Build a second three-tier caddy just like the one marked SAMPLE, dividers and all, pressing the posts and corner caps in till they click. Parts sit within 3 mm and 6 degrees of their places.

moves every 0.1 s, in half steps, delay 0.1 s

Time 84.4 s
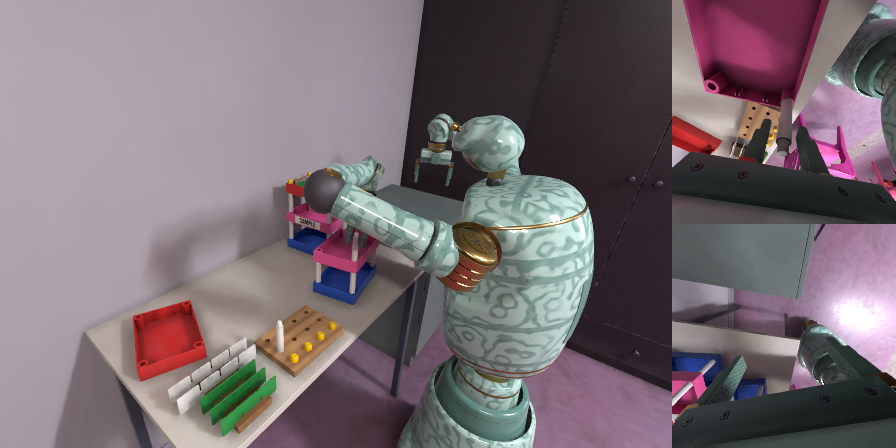C525 R597598562500600499596499473110e665569561 L517615462487595473590500456036e496557411

L497442495
L490458485
L474482467
L458504449
L444524435
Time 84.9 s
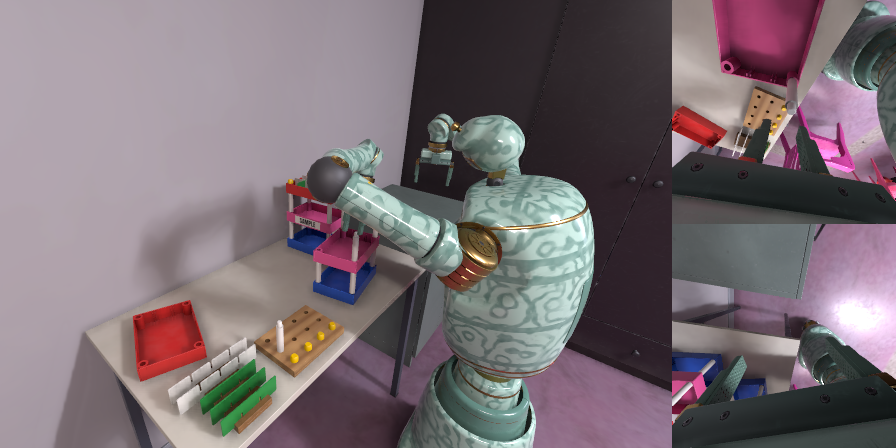C525 R597598562500600499596499473110e665569561 L513604457487596473590500456036e499549405

L435536423
L434542422
L438542424
L441544424
L441546424500500500500
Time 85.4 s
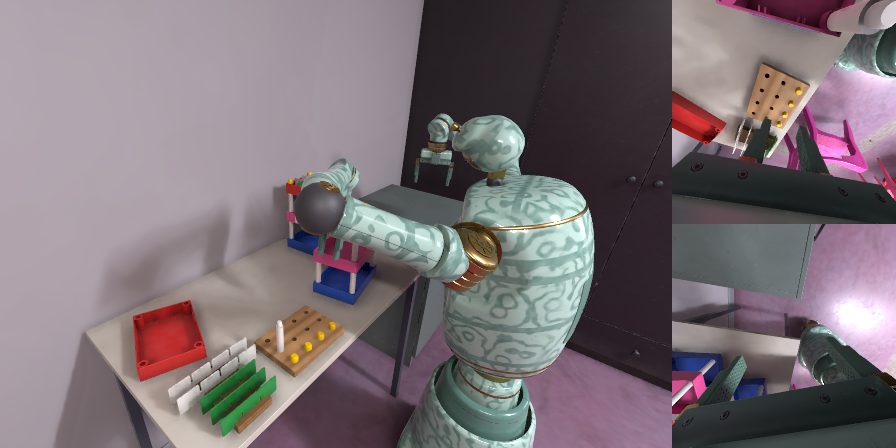C525 R597598562500600499596499473110e665569561 L496615437487596474590500456036e495555382

L438546427
L435546426
L438548427
L441548427
L444544432
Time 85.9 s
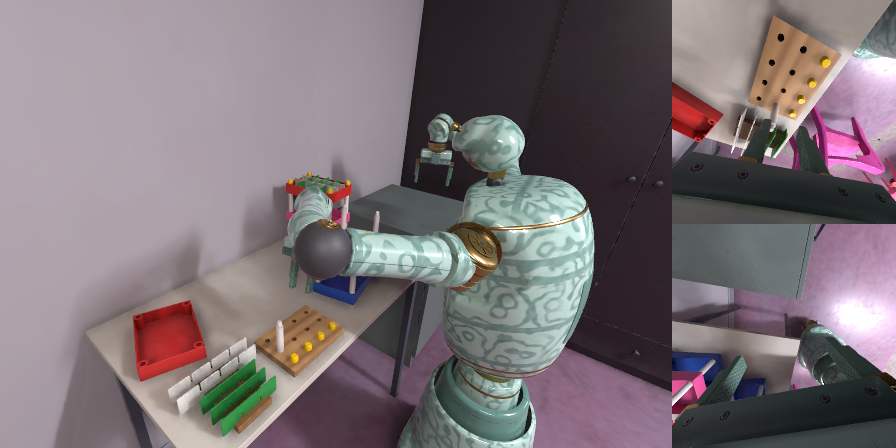C525 R597598562500600499596499473110e665569561 L479628417488596474590500456036e497564362

L450540440
L459534453
L472526468
L486514483
hold
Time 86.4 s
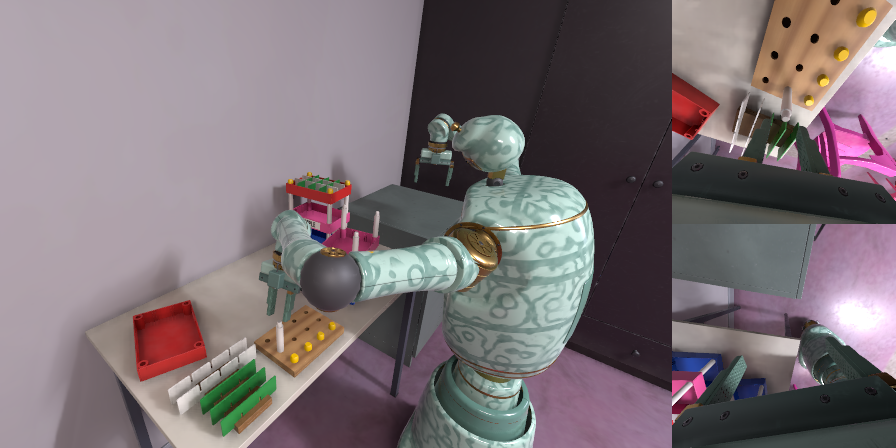C525 R597598562500600499596499473110e665569561 L469637404488596474590500456036e501571352

hold
hold
L499520498
L498542497
L499558496
L501564494
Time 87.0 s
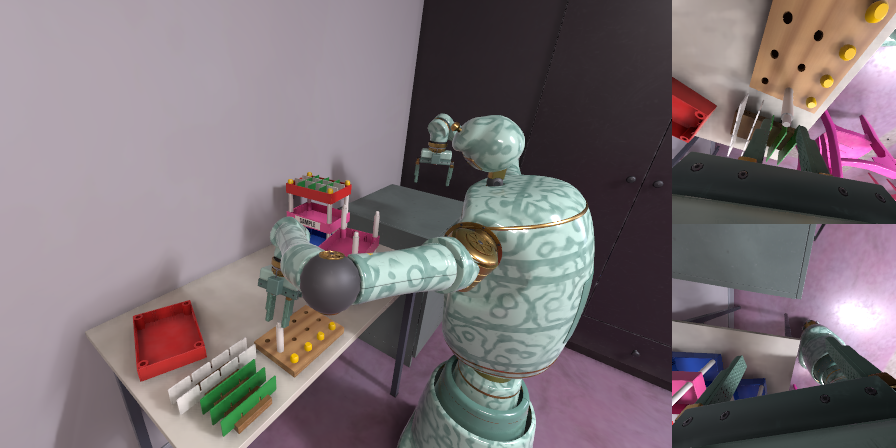C525 R597598562500600499596499473110e665569561 L468642404487596474590500456036e500573352

L502556496
L503540500
L503520500
hold
hold
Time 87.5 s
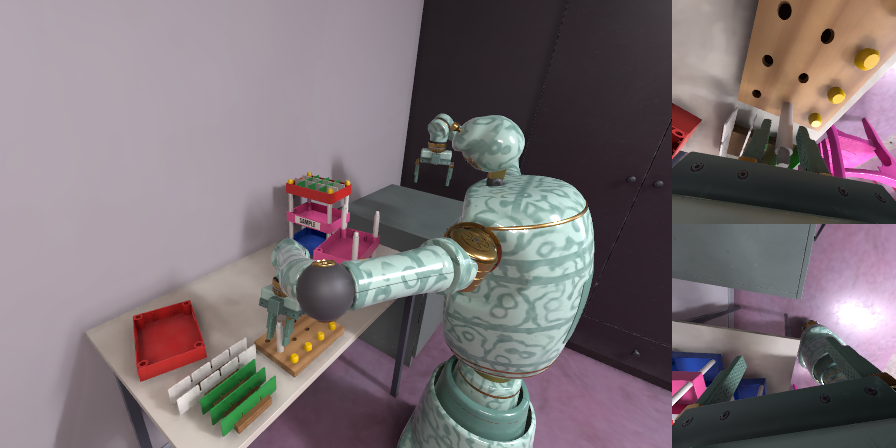C525 R597598562500600499596499473110e665569561 L468655403487596473590500456036e499578353

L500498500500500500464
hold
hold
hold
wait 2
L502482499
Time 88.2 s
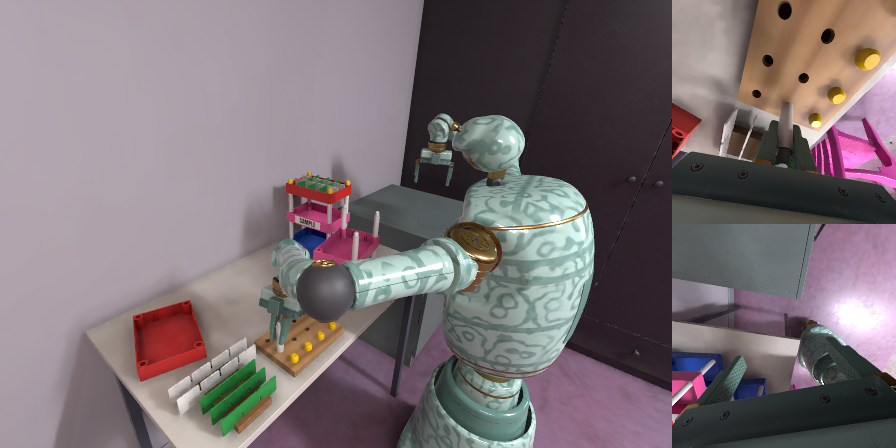C525 R597598562500600499596499473110e665569561 L468655403487596473590500456017e499578353

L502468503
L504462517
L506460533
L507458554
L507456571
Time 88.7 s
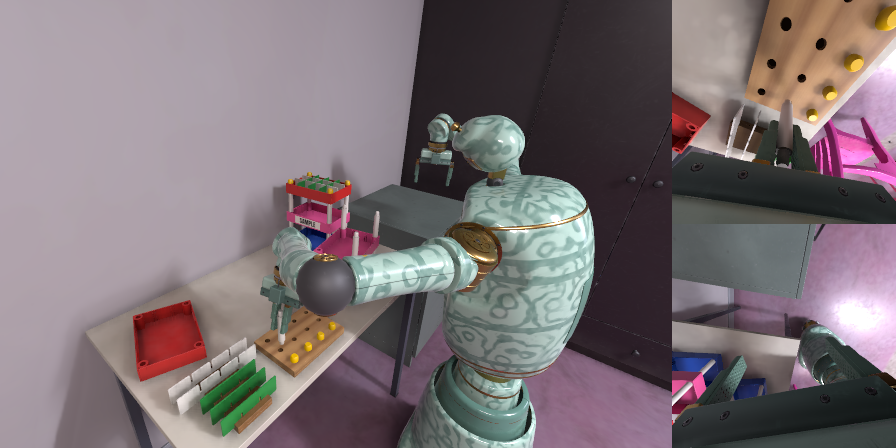C525 R597598562500600499596499473110e665569561 L469647407487596474590500456018e499575355

L513454584
L517450589
L520450589
L522450590
L524452589
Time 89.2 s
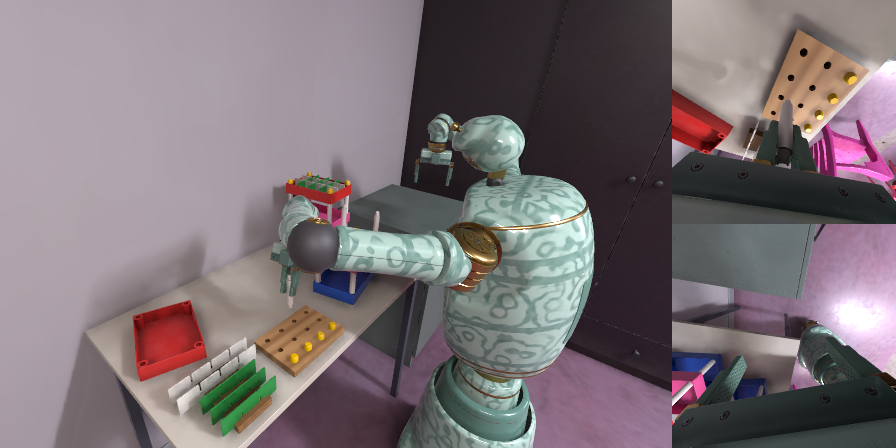C525 R597598562501600499596499473110e665569561 L472634429487595473590500456017e493567374

L526454585
L529454585
L532452586
L534450586
L535454583
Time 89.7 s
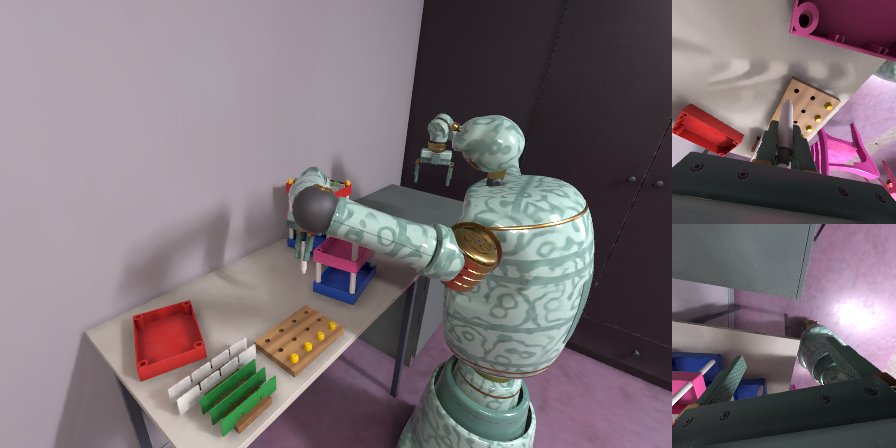C525 R597598562501600499596499473110e665569561 L480622453487596473590500456017e493560396

L536462578
L534472569
L526486553503502500500
L518500536
L510504517502500499500
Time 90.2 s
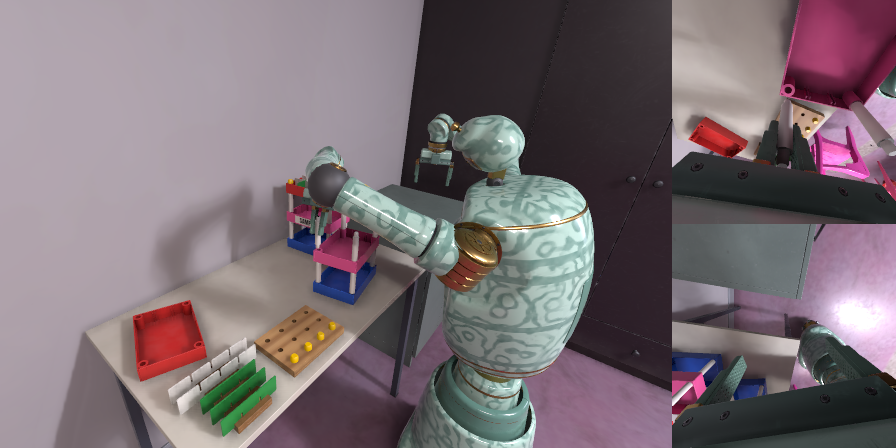C525 R597598562500600499596499473110e665569561 L488613473487596474590500456017e499555415

hold
hold
hold
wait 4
L499502498498500501500
L497506500
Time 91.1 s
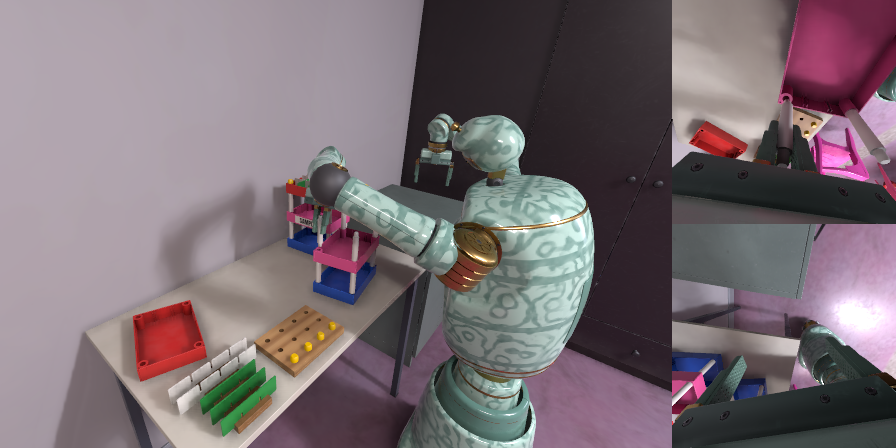C525 R597598562500600499596499473110e665569561 L489614475488596474590500456017e499555417

L496508501498500501500
L498510501
L500510500
L502510499
L502510499
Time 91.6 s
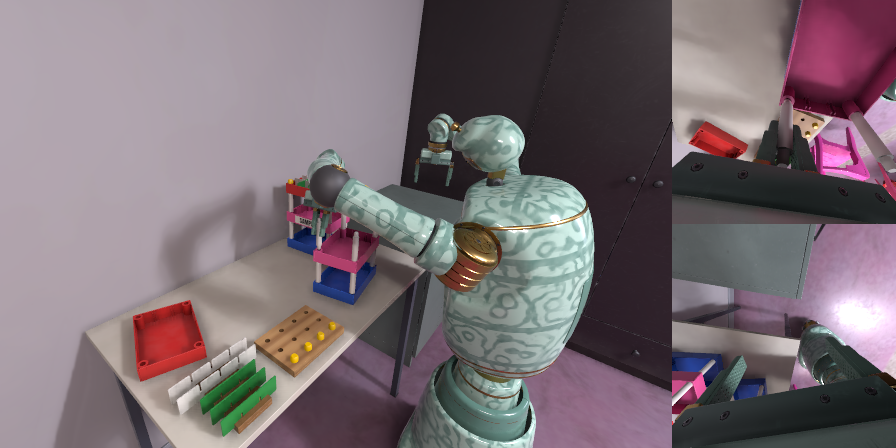C525 R597598562500600499596499473110e665569561 L489616475487595473590500456017e499557418

L500510500
L500510500
L500510500
L500510500
L500510500
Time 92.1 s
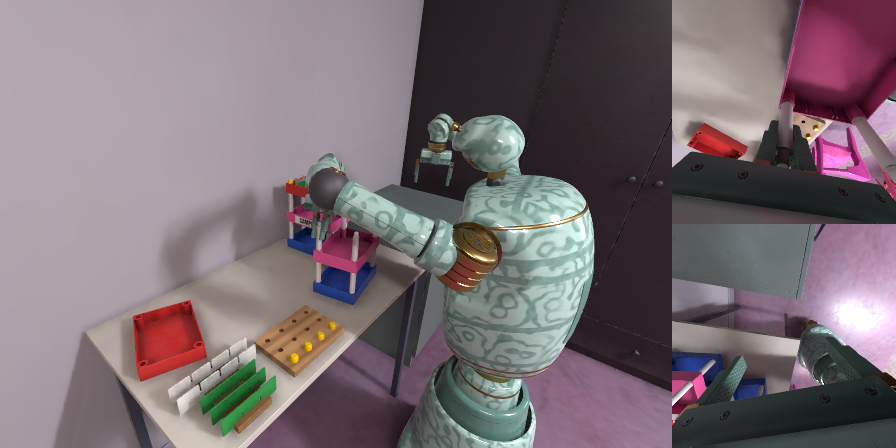C525 R597598562500600499596499473110e665569561 L489619475487595473590500456017e498558418

L500510500
hold
hold
hold
L500500500500500500500
hold
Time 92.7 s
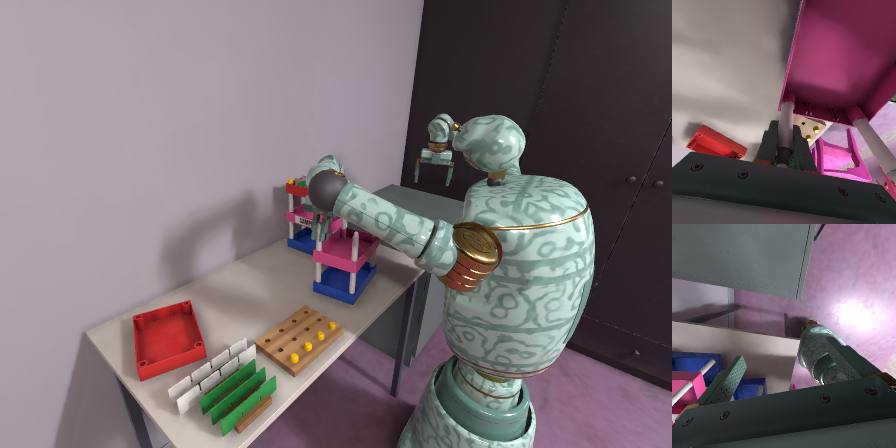C525 R598598562500600499596499473110e665569561 L489620475487596473590500456017e498559418

hold
L500500500
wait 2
L502498499
hold
L500498500500500500519
hold
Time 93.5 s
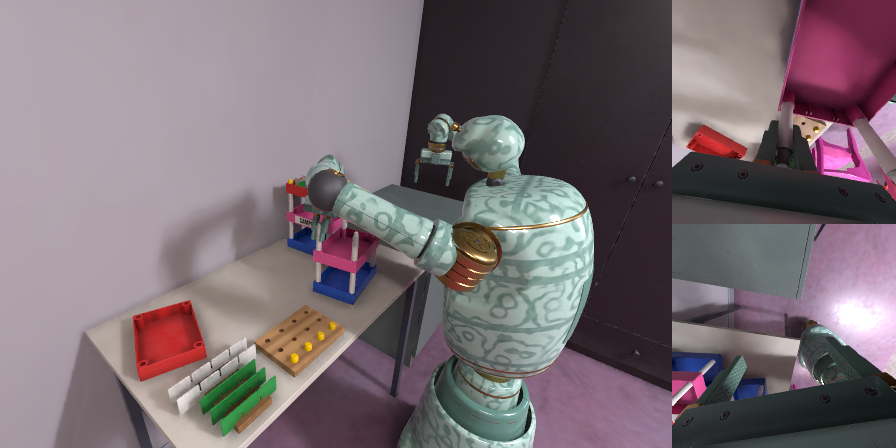C525 R597598562500600499596499473110e665569561 L489620475487596473590500456022e498559418

L502500499
hold
L500496500
L500484500498500501500
L502468499
L503448500
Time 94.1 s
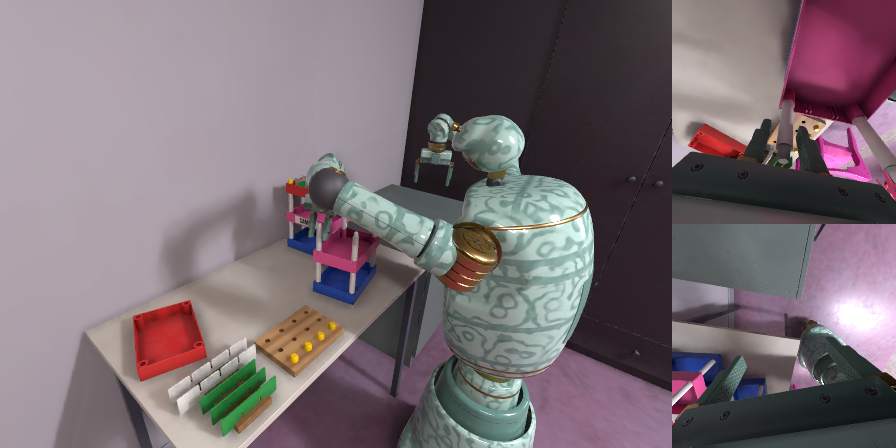C525 R597598562500600499596499473110e665569561 L488618475487595473590500456036e498558418

L502438499
L497446492
L487466485500496500500
L473498475503490498500
L458526469506484498500
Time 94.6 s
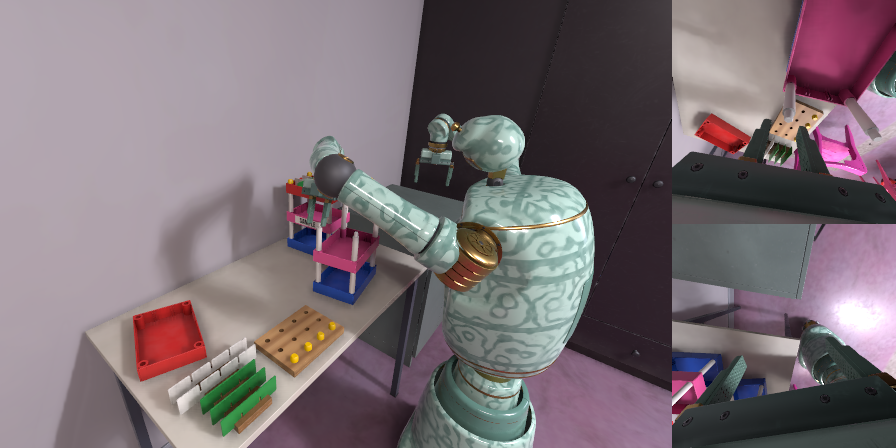C525 R598598562500600499596499473110e665569561 L487606473487595473591500458036e501550417

L453540465508478497500
L452548463508474497484
L446556462509470499500
L442562460512468499500
L443562457513466498500
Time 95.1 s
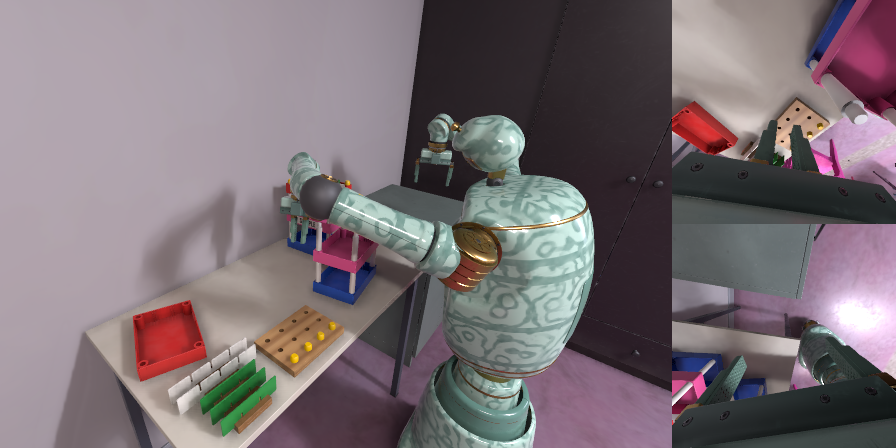C525 R597598562500600499596499473110e665569561 L473619464496598478598500480020e495559407

L444560459513466501500
L443560462513466501500
L441560466513466501500
L438560468511466502500
L434558469512466503500
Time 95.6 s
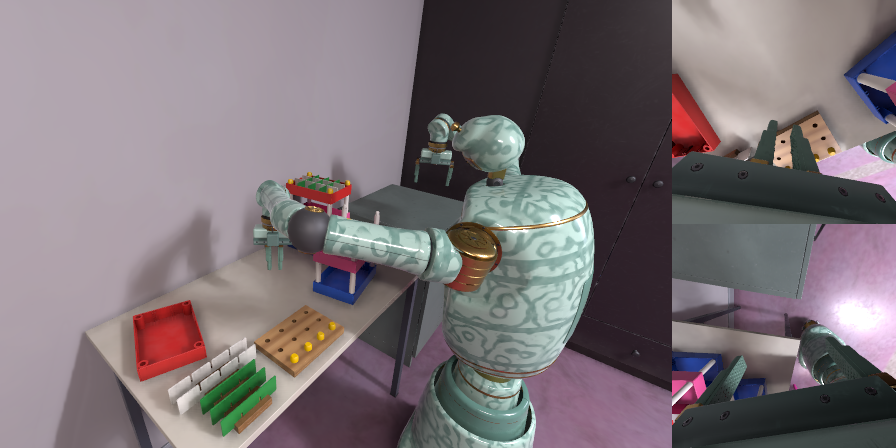C525 R597598562500600499596499473110e665569561 L457636453501599490599500512020e490573396

L430562471512466503500
L431564473511470505500
L442558477508478504500
L458544486505486504500
L480522492
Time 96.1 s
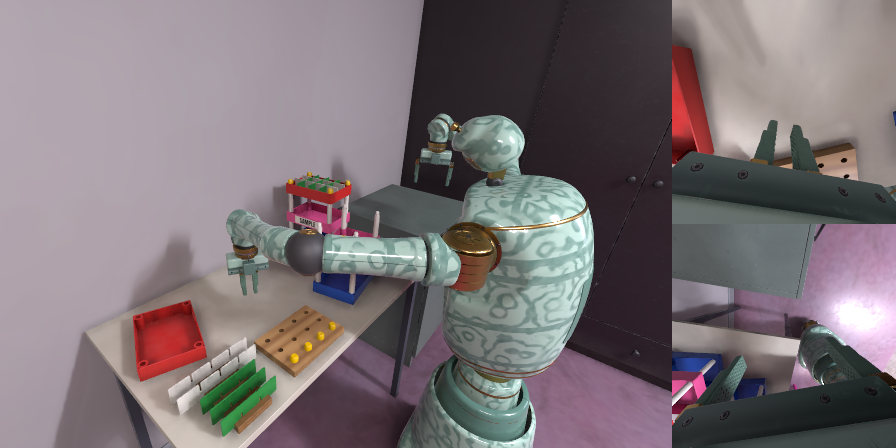C525 R597598562500600499596499473110e665569561 L440652445501600499592500538020e489585394

hold
hold
hold
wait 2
L501498502
hold
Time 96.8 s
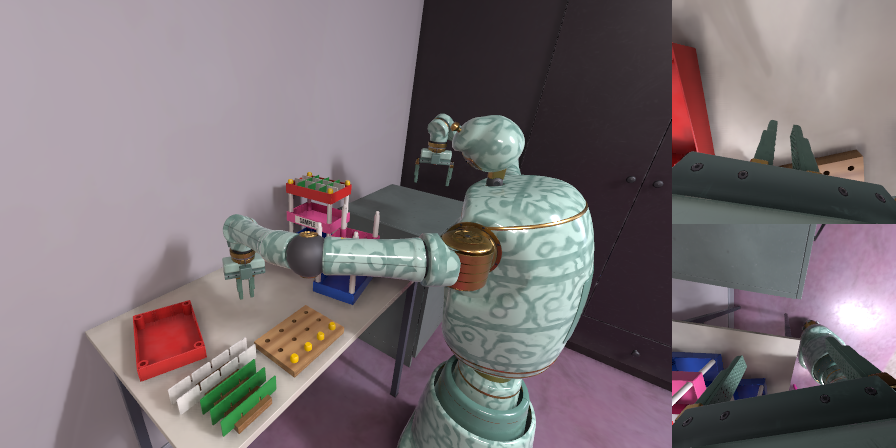C525 R597598562500600499596499473110e665569561 L439654445500600499592500539020e489587395

L501498502
hold
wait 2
B501500501
B504501503
B507502506
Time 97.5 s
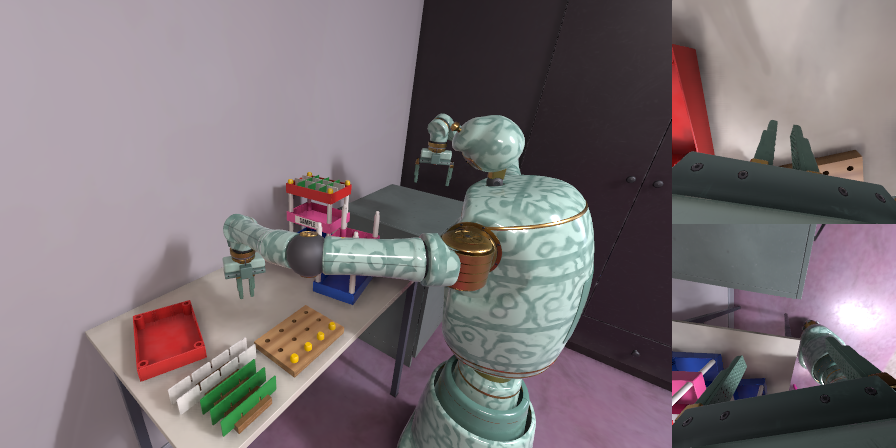C525 R597598562500600499596499473110e664569562 L438654445500600499592500540020e489586395

B511504508
B514505511
B517505513
B519506515
B521507516
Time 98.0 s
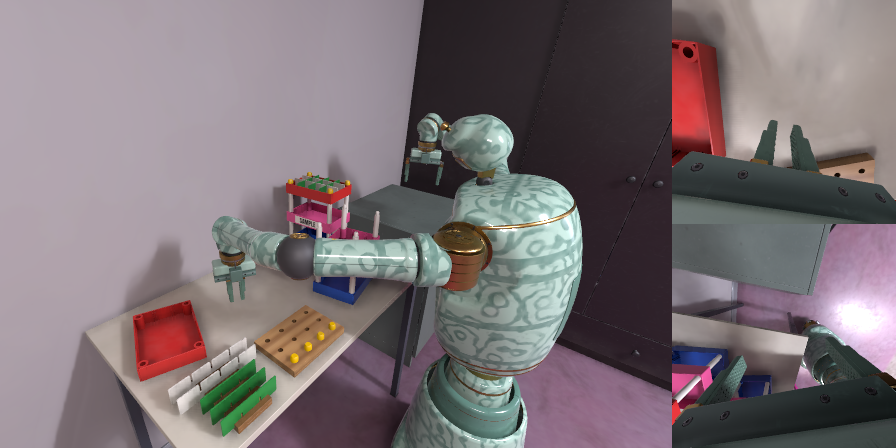C525 R586598563500600499597499476110e654569565 L432654441500600499590500543020e484586393

B522507517
B522507517
B522508517
B521507517
B520506516
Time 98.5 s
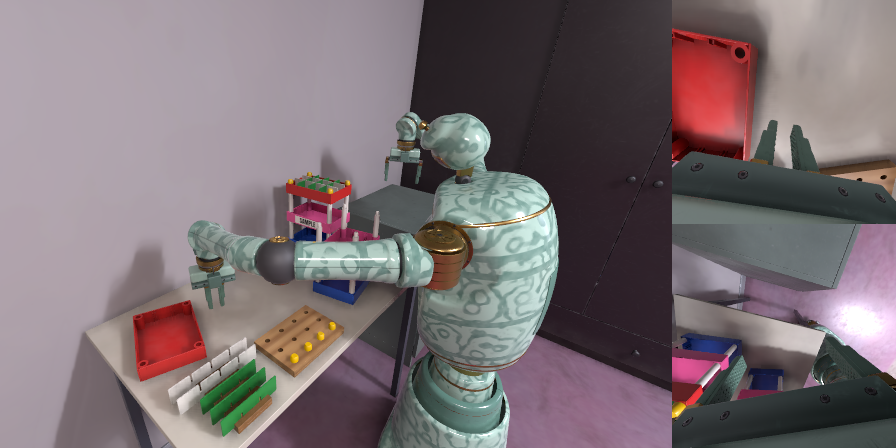C525 R566598564501600499598499483110e633569570 L419654432500600499588500548020e474586388

B518506514
B516505512
B512504510
B509503507
B506502504
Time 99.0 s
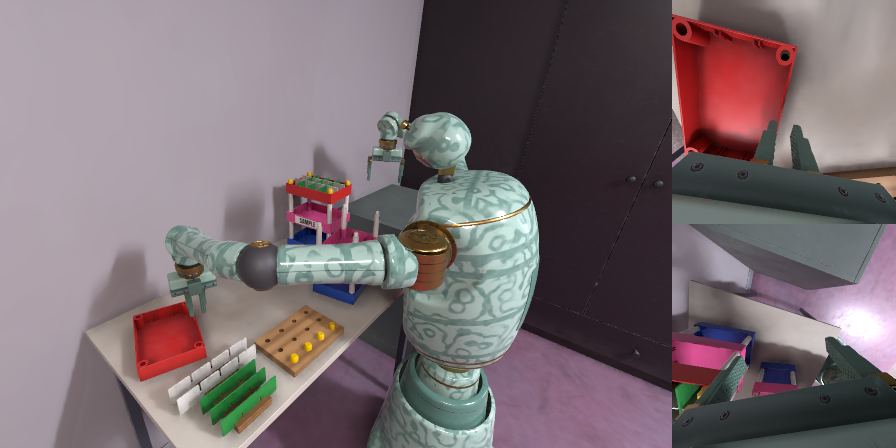C525 R549598563501600499599499488110e617569573 L410654425500600499585500553020e467586383

hold
hold
hold
L503514500
L506534501503500500500
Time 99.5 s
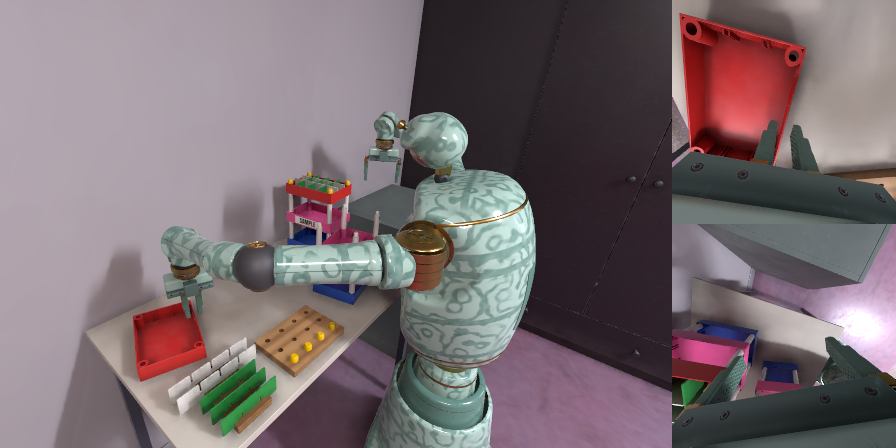C525 R547598563501600499599499488110e614569573 L409654423500600499585500553020e466586382

L504546499
L503548498
L503542498
L500530497
hold
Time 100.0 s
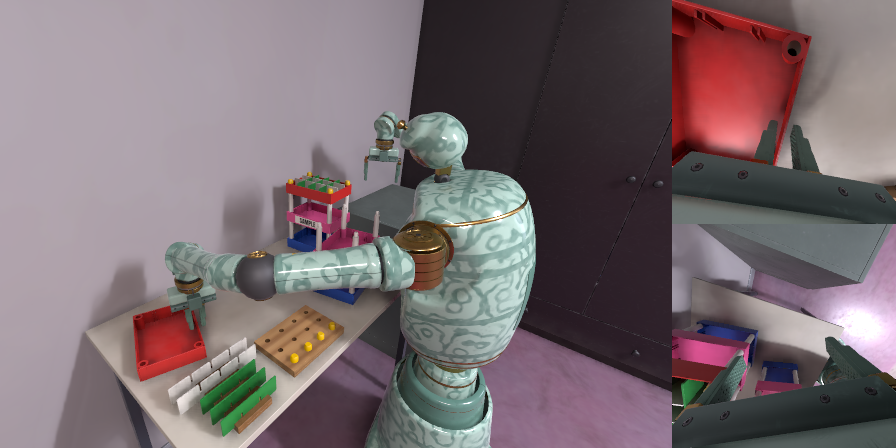C525 R547598563501600499599499488110e614569573 L409665423500600500585500553020e467593383

L502502499
hold
L500500500500502500480
hold
L502498499500500500500
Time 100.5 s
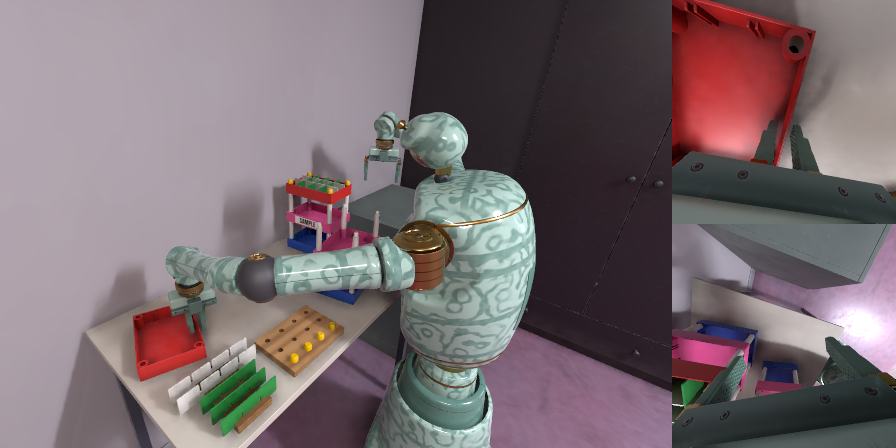C525 R547598563501600499599499488110e614569573 L409667423500600500585500553015e467594383

L502498499
hold
hold
L501484502
L505468504
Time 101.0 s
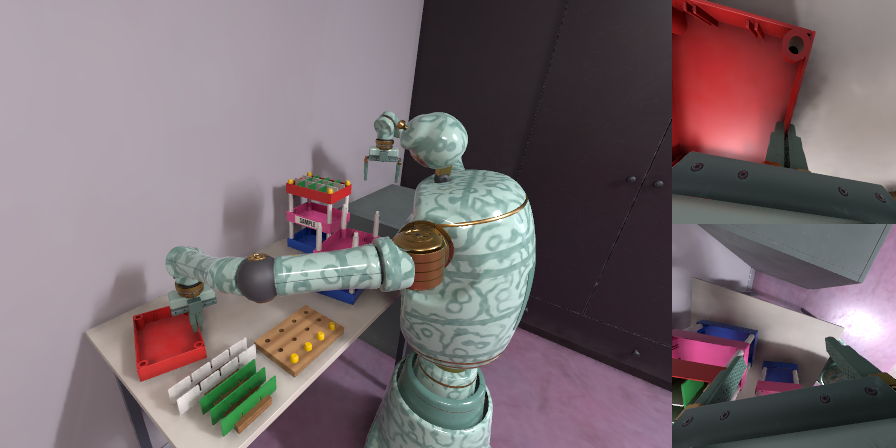C525 R547598563501600499599499488110e614569573 L409667423500600500585500553003e467594383

L520454510500504500500
L536448519500508500500
L555450532498514501500
L570456543500518500500
L580464551500522500500
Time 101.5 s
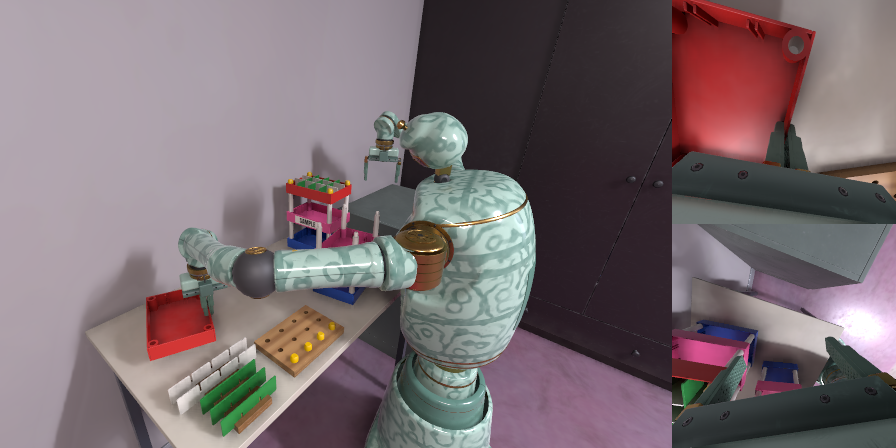C525 R547598563501600499599499488110e614569573 L419655429500600500589500546003e467587378

L584474553500522500500
L588480550500524500500
L588482550500524500500
L588480550499524498500
L584478548499522498500
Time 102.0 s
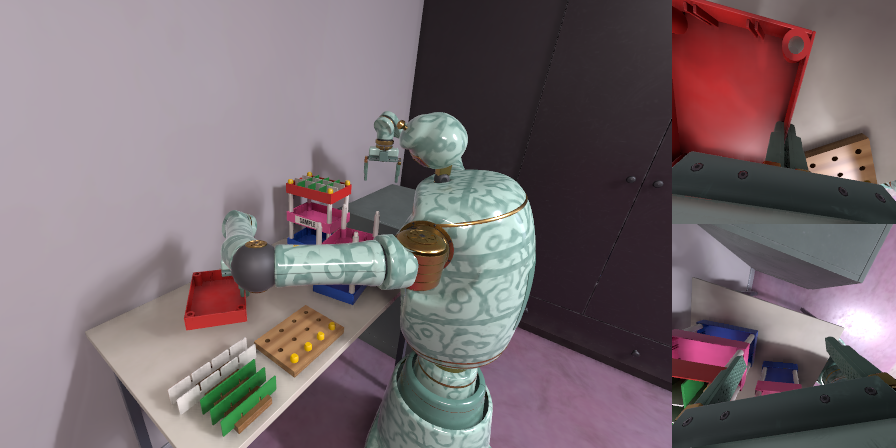C525 R547598563501600499599499488110e614569573 L441649443500600500597500526003e467583376

L573482541500520500500
L559486531500516500500
L536492519
hold
hold
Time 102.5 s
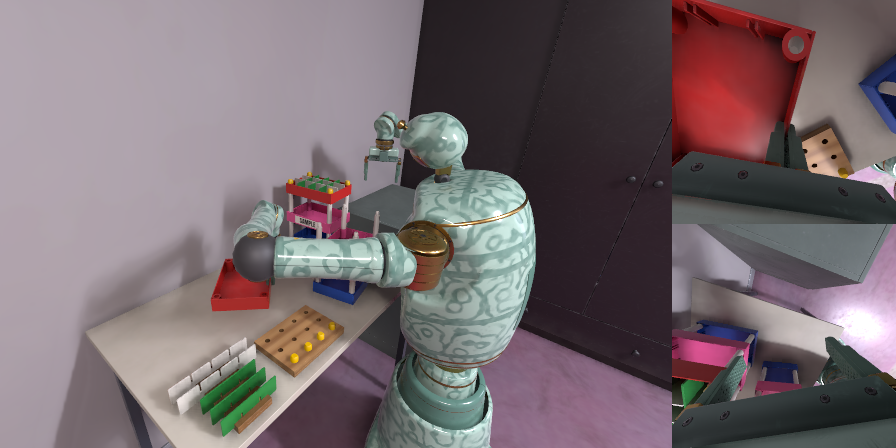C525 R547598563501600499599499488110e614569573 L456646451501600500599499513003e466580381

L499498498501502502500
hold
L500496500
R502492499e500496500 L499490498e502492499
R503480498e502486499 L499478498e506480498
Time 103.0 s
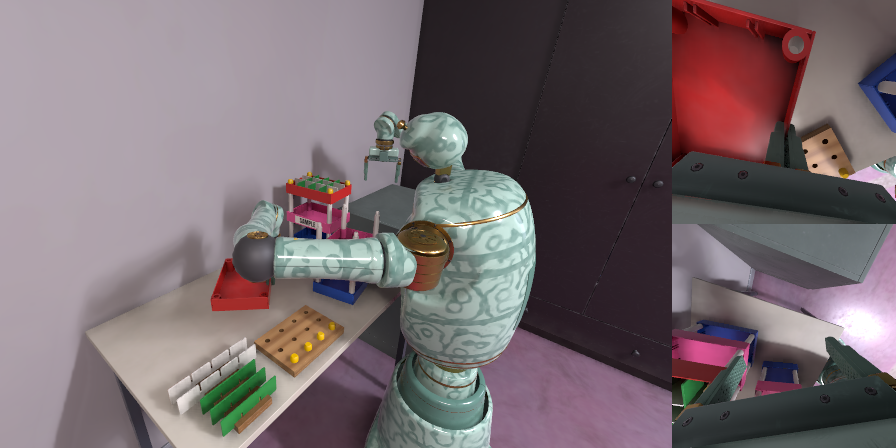C525 R547598563501600499599499488110e614569573 L455646451501600500599499512003e466581381

R503466498e502472496 L499464498e510466500
R504456499501500502500e502462496 L502454499e513458501
R504448499e501456494 L502448499500500503500e514452500
R502448499e501452494 L500446500e514450500
R502454499e501454494 L500452500e513452501
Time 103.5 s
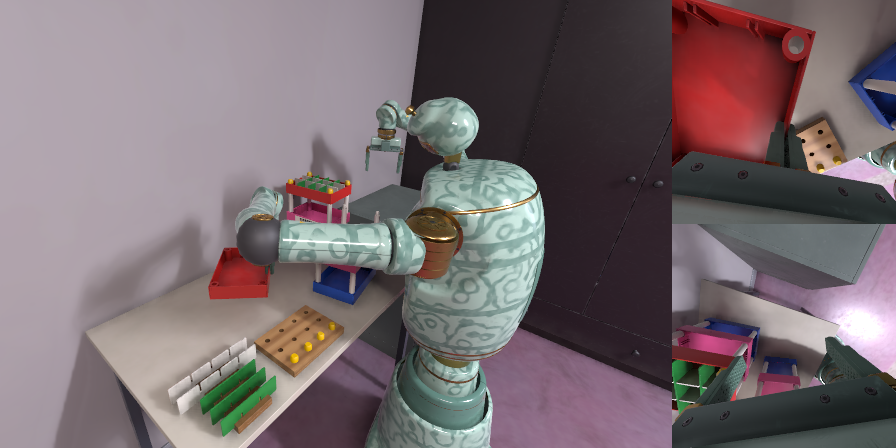C525 R548587563500600499599500489110e615561573 L455635451500600500599500512003e469571381

R502458499e501458494 L500458500501500502500e513456501
R500458500e502456496 L502456499e513456501
R500454500e501452494 L502452499e513452501
R502458499e504454495 L502456499e512454503
R502458499e504454495 L500456500e511454505
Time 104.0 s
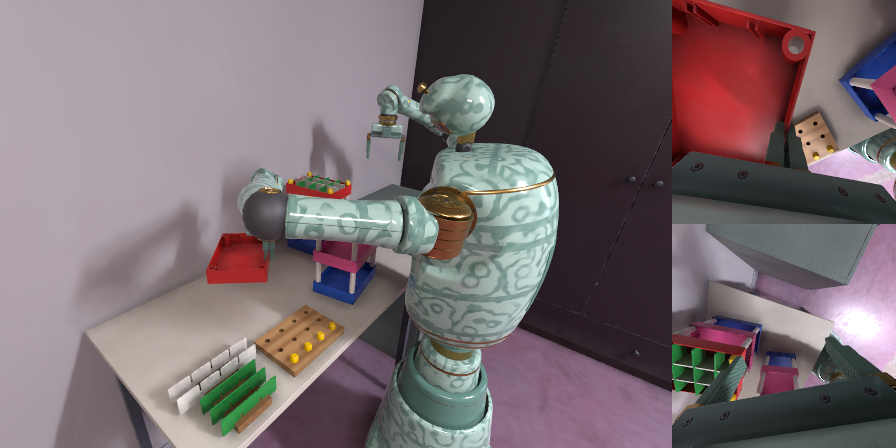C525 R548575563500600499599500488110e615548571 L455623451500600501599500512003e472559382

R500460500e502456496 L500458500e511458505
R500458500e501456494 L500458500e511456505
R502460499e501458494 L500458500e510458503
R502464499e500462497 L500460500e510462503
R500460500e499458496 L502460499e510458503
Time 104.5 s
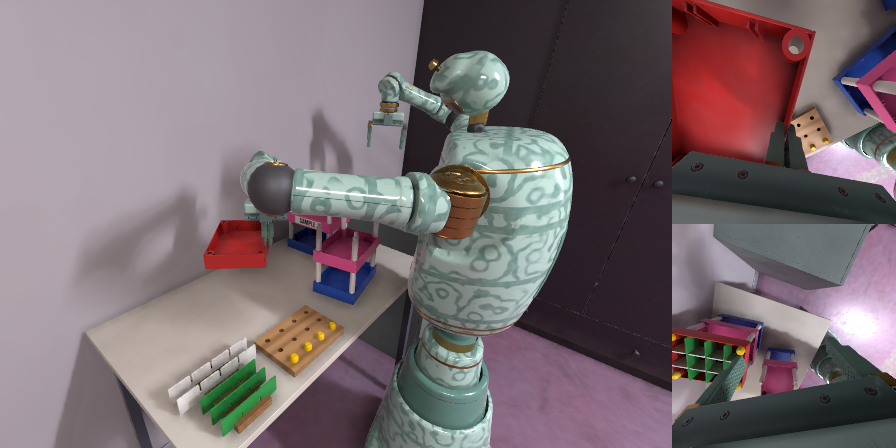C525 R548563563500600499599500488110e615534570 L455611451500600501599500512003e476545383

R500458500500500500500e499456496 L500458500e510456503
R500464500e500458497 L499464498e509460506
R500474500e503464498 L500472500e509464506
R500484500e502478499 L500484500500500500500e505476504
Le501492502
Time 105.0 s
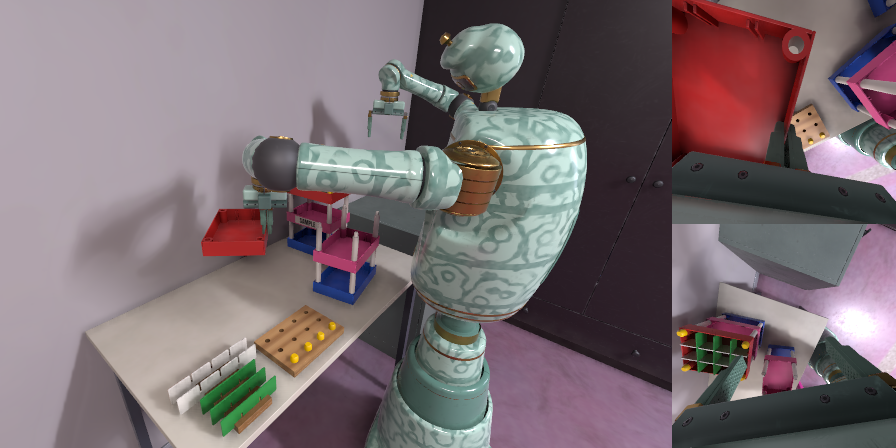C525 R547555563500600499599500488110e616525569 L455603451500600501599500512003e478536384

R500500500
R500498500500500500500
hold
hold
L520496510498504501500
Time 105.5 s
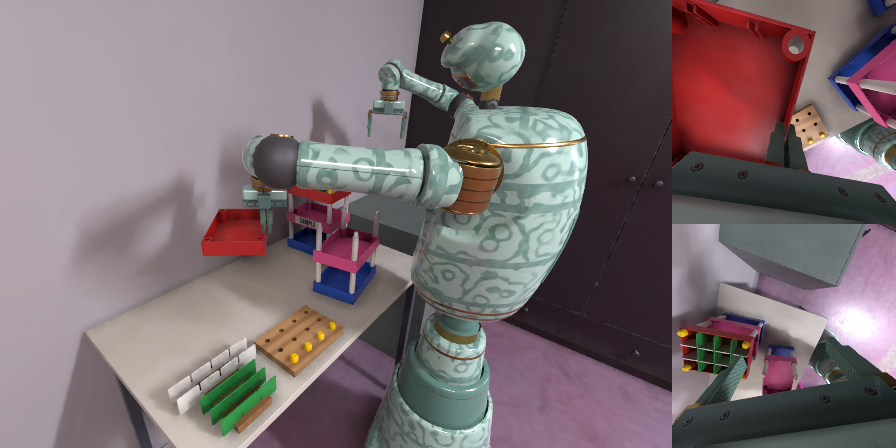C525 R547555563500600499599499488110e616524569 L455603451500600501599500512003e478536384

L539496524498508501500
L558492537500514500500
L574490545500518500500
R502498499 L585488547501522502500
L592486550501524502500
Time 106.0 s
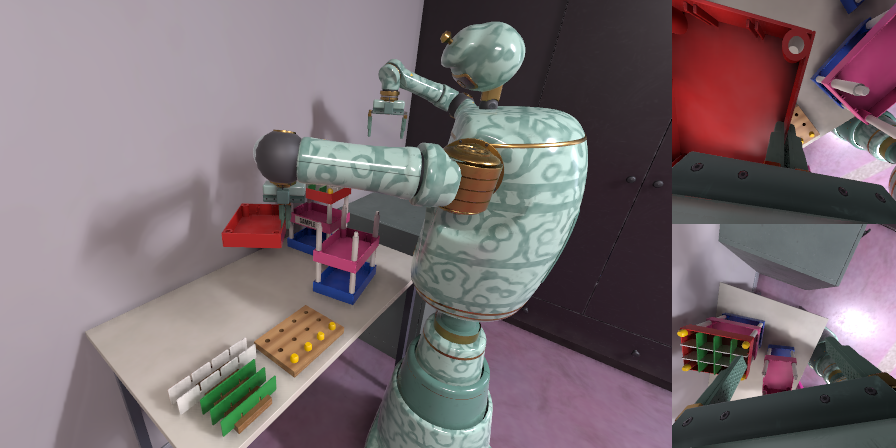C525 R547555563500600499599499488110e616524569 L469602460500600500600500500003e478535389

L594488549500526500500
L596490545500526500500
L597490544500526500500
L598490541500526500500
L599490542500526500500
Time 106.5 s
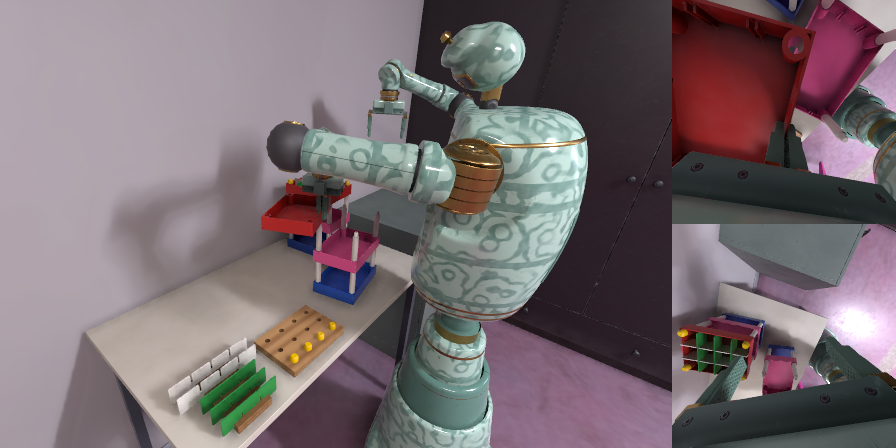C525 R547555563500600499599499488110e615524569 L495600473500600500597500476003e480533402

L596490545500524500500
L586494544500520500500
L575498543501518502500
L552504534501512502500
L532508524
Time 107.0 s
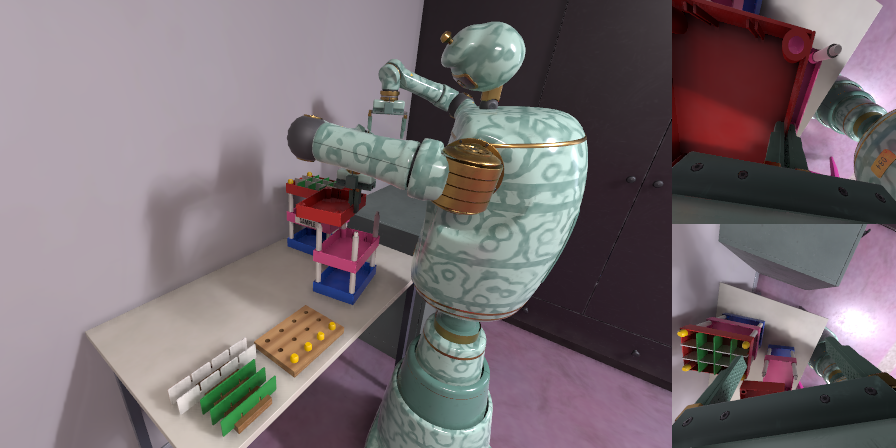C525 R547555563500600499599499488110e616524569 L518599485500600499590500457003e487532420

L514506512
L503500505503502500500
hold
L502498499
hold
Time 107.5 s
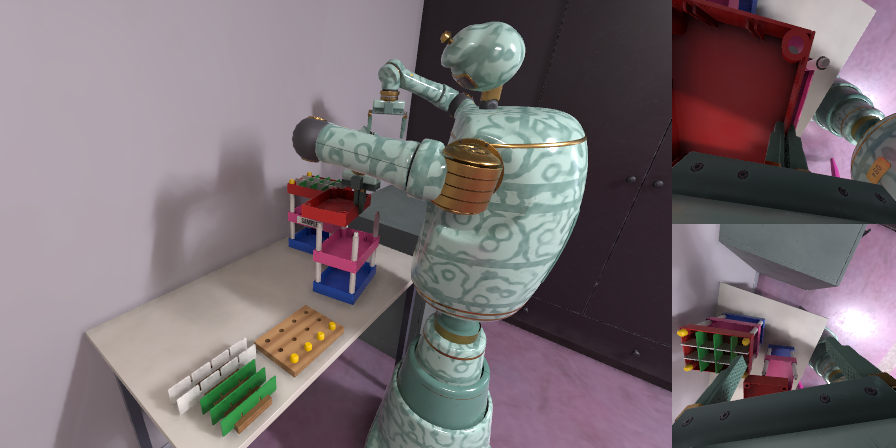C525 R547555563500600499599500488110e616524569 L520600488500600500590500457003e489533425

L505498497
L509498496500502500500
L511498495
L511498495
L511498495
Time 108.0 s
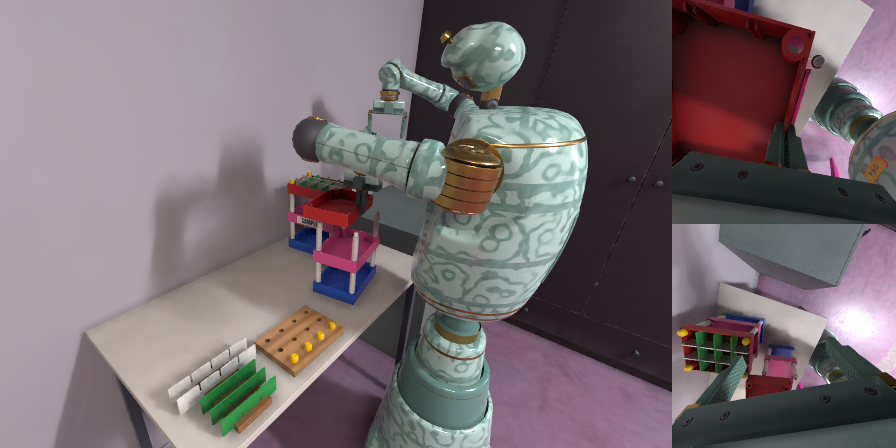C525 R547555563500600499599500488110e616524569 L522600487500600499590500457003e489533425

L511498495
L511498495
L511498495
L513498493
L513500493
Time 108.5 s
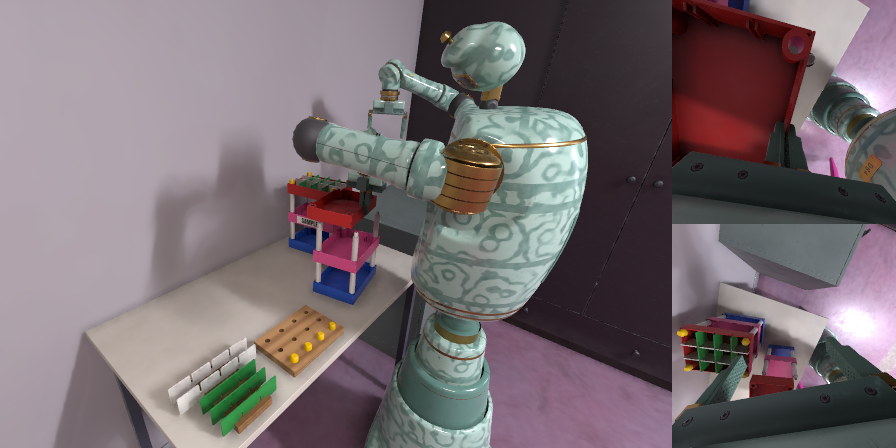C525 R547555563500600499599500488110e616524569 L525601486500600500590500456003e489533425

L511500495
L511498495
L511498495
L511498495
L511498495
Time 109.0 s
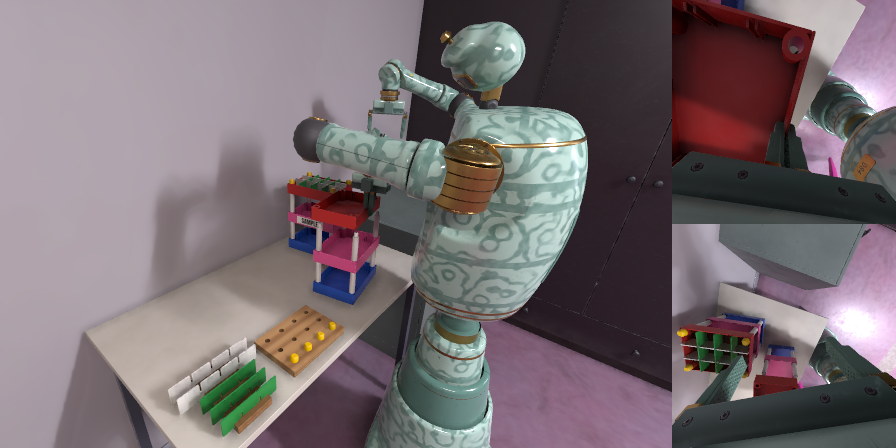C525 R547555563500600499599500488110e616524569 L528601484500600499590500456003e490534425

L511498495
L511498495503502500500
L511500495
L507504495
L502508499
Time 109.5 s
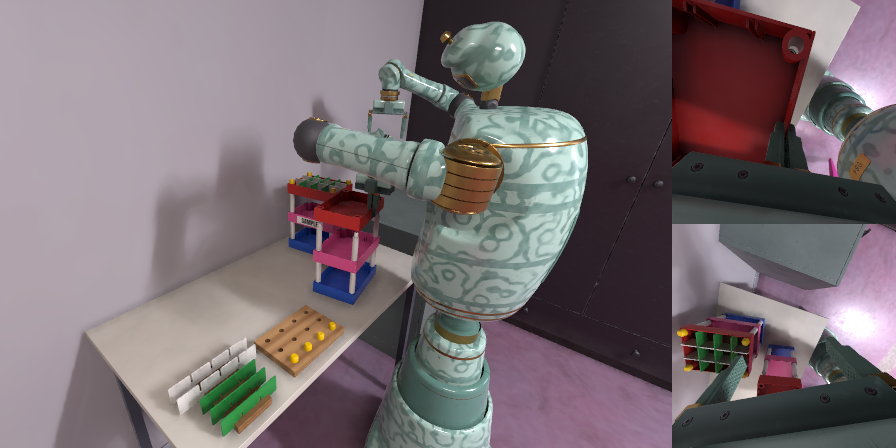C525 R547555563500600499599500488110e616524569 L531601483500600501589500455003e490534425

L500510500
L500510500
L500508497
L500508497
L500510500
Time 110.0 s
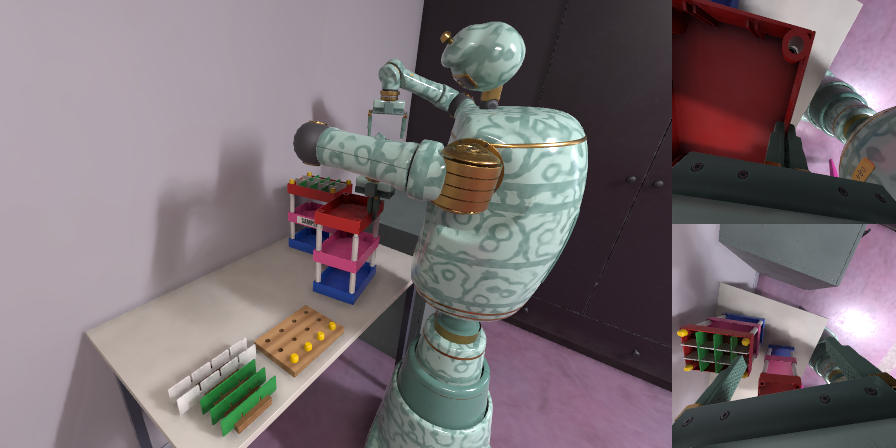C525 R547555563500600499599500488110e616524569 L531604483500600501589501455003e490535425

L500514500
L500498500500500500500
hold
hold
hold
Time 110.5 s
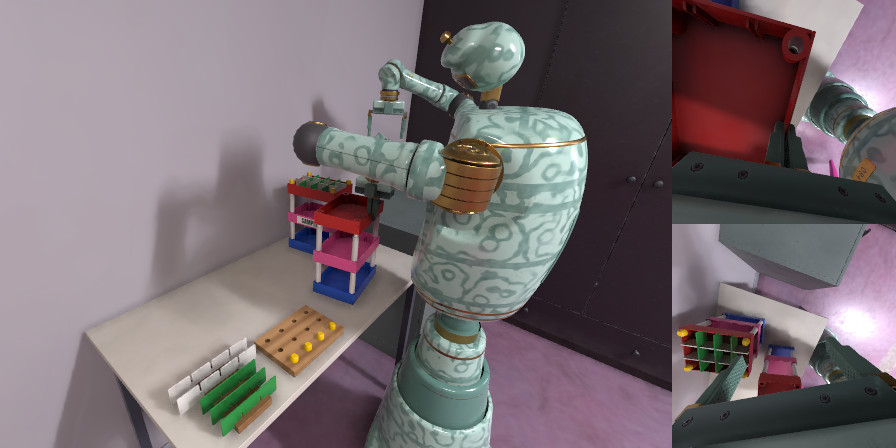C525 R547555563500600499599499488110e616524569 L530604483500600501590500456003e489536425

hold
hold
L494486502497500500500
L487476507
L470480514500498500500
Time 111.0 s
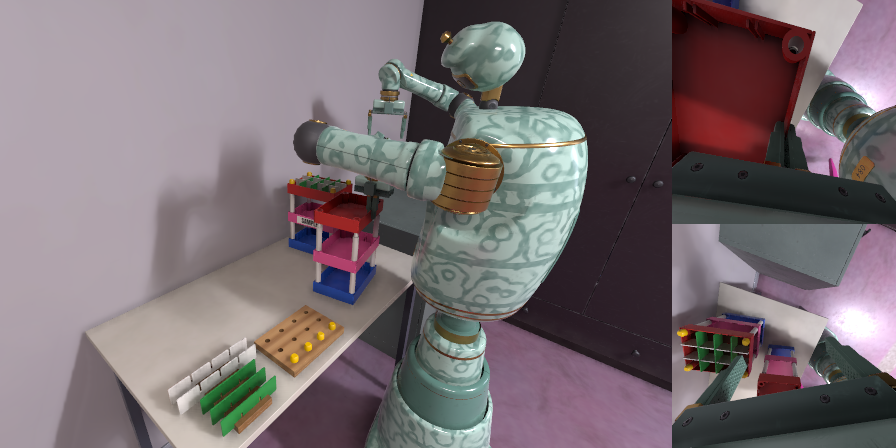C525 R547555563500600499599500488110e616524569 L530602484501600500590499456003e490535425

L455492520
L455498520498498501500
L466500514
L481498508
hold
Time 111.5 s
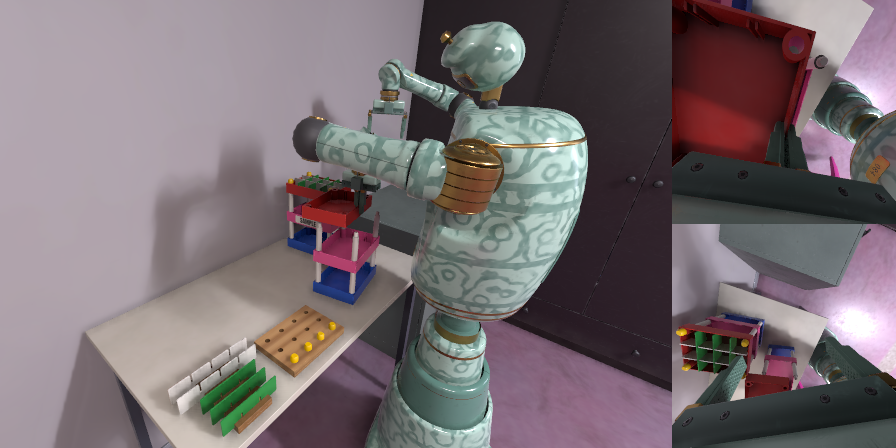C525 R547555563500600499599500488110e616524569 L520601488501600499590498456003e489533425

L498498501
L500498500501498502500
hold
L500498500
hold
L503498498
L508498497
L511498495
